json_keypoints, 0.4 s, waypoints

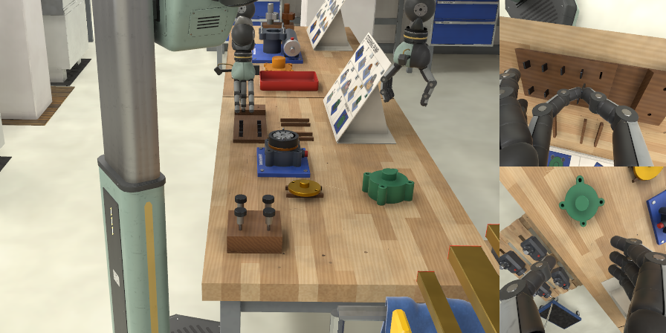R 550 -291 258, -4 0 -100, -56 83 3, 75, tips 0 -47 145, 23 45 146, 0 45 147, -23 45 147. L 403 310 79, -6 -13 -99, 46 88 -15, 0, tips 0 7 143, 23 -86 141, 0 -7 145, -23 -86 141. Base. Camera -657 -1524 806, 47 78 -41, 86 -51 1
{"right": {"points": [555.0, -291.2, 378.3, 576.3, -330.2, 257.2, 523.5, -251.4, 259.7], "thumb": [0.0, -47.3, 144.5], "index": [23.0, 45.3, 146.3], "middle": [0.0, 45.3, 146.6], "ring": [-23.0, 44.8, 146.8]}, "left": {"points": [410.6, 326.2, 197.4, 407.6, 319.1, 77.3, 398.4, 301.6, 80.2], "thumb": [0.0, 6.7, 143.1], "index": [23.0, -86.3, 140.8], "middle": [0.0, -6.6, 145.5], "ring": [-23.0, -86.4, 140.7]}, "base": [0.0, 0.0, 0.000]}

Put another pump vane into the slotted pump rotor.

{"right": {"points": [555.7, -292.2, 377.6, 576.7, -330.7, 256.4, 524.3, -252.5, 259.1], "thumb": [0.0, -47.2, 144.5], "index": [23.0, 46.0, 146.3], "middle": [0.0, 45.7, 146.6], "ring": [-23.0, 45.5, 146.6]}, "left": {"points": [388.7, 237.5, 216.6, 385.8, 229.7, 96.5, 379.6, 210.9, 99.5], "thumb": [0.0, -20.2, 125.2], "index": [23.0, -78.0, 145.2], "middle": [0.0, 35.5, 111.7], "ring": [-23.0, -78.1, 145.2]}, "base": [0.1, 0.0, 0.000]}
